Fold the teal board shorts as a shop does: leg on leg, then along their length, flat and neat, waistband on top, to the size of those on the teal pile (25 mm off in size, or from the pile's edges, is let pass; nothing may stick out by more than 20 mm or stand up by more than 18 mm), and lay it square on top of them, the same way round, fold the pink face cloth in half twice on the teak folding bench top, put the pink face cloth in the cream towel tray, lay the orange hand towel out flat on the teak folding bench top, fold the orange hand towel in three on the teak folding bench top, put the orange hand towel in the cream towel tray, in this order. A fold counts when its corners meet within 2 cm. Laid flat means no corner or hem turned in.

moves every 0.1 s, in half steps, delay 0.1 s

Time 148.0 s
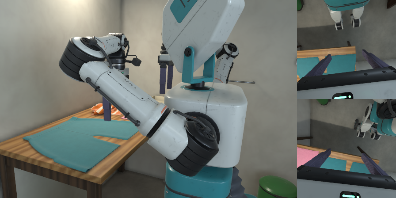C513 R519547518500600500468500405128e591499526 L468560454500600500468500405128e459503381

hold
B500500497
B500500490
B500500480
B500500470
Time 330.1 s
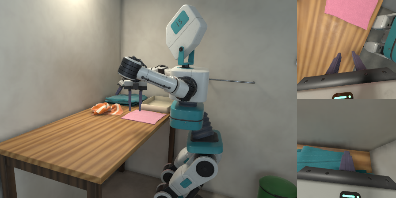C513 R426606756451580535544488589000e528543704 L479587565500600500600500509045e477518490

R503510501
R503512501
R503512501
R503514501
R503516501
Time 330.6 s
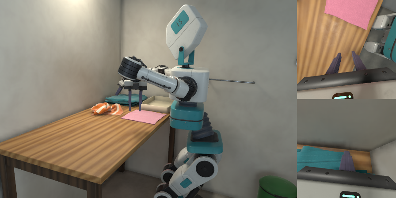C513 R426606756451580535544488589000e528543704 L480587565500600500600500509045e477518490

R503518501
R498502501500500500500
R501502502499500498500
hold
R502504499
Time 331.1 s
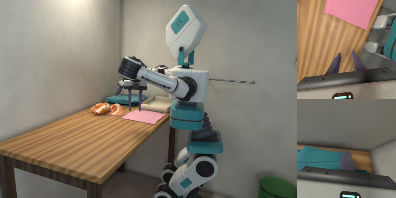C513 R426606756451580535544488589000e528543704 L479587565500600500600500509045e477518490

hold
hold
R505508498499500498500
R508510499
R506510499497500497500
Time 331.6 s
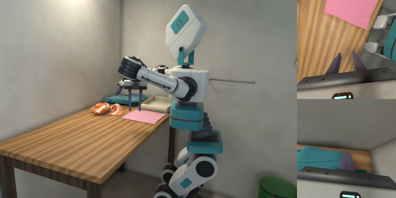C513 R426606756451580535544488589000e528543704 L479587565500600500600500509045e477518490

hold
hold
hold
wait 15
R504494500501502497500
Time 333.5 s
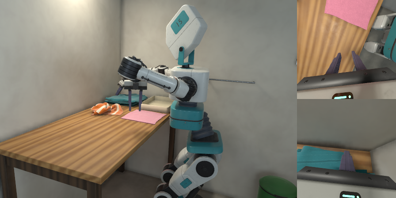C513 R426606756451580534544489589000e528543704 L480587565500600500600500509045e477518490

R505478498
R506466484
R506460469
R505458465
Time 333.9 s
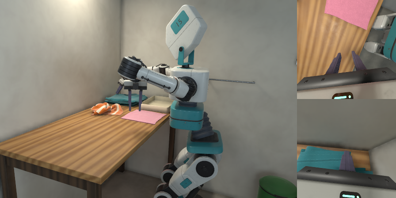C513 R427602755452580535545488589000e530541705 L479587565500600500600500509045e477518490

R504464470
R503478481
hold
R499500498
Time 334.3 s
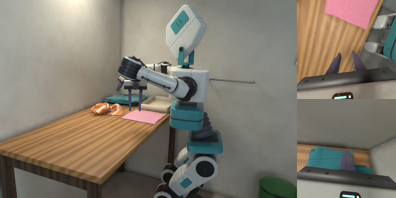C513 R428595748452580535545488588000e533536706 L479587565500600500600500509045e477518490

hold
hold
hold
R524506511492496497500
R546514521487492495500
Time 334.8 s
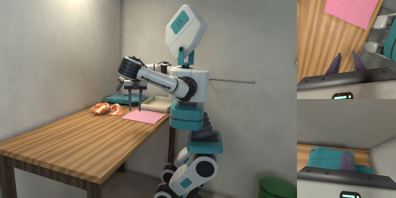C513 R429595748452581534544489589000e533536706 L479587565500600500600500509045e477518490

R537532519492494497500
R511548506
R499548498
R500536500
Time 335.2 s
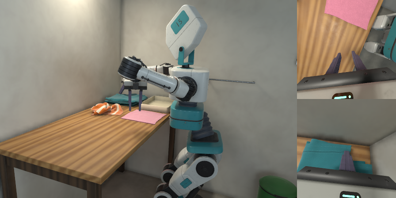C513 R435603751453584528541492591000e538539709 L479587565500600500600500509045e477518490

R500522500
R500514500
R500510500
hold
